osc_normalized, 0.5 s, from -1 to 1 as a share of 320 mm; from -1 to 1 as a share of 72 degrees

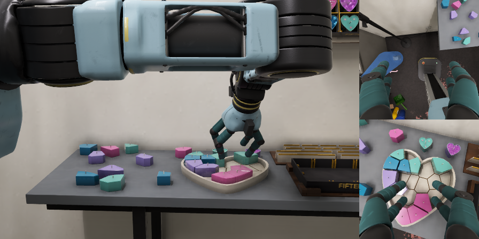R 540 -415 929, 46 20 -87, 39 -92 0, 49, tips 19 -33 131, 19 33 131, -19 33 131, -19 -33 131. L 322 199 1214, 20 0 -98, 0 -100 0, 112, tips 19 66 131, 19 -66 131, -19 -66 131, -19 66 131. Base. Camera -357 -456 1197, 96 18 -22, 19 -98 -1

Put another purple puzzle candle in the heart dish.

[0.128, 0.403, 0.039, -0.003, -0.001, 0.249, 0.11, 0.000, 0.000, 0.000, 0.000, 0.000, 0.000, 0.000, 0.000, 0.000, 0.000, 0.000, 0.000, 0.001, 0.000, 0.000, 0.000, 0.000, 0.000, -1.00, 0.000, 0.000, 0.000, 0.000, 0.000, 0.000, 0.000, 0.000, 0.000, 0.000, 0.000, 0.000, 0.000, 0.000, 0.000]
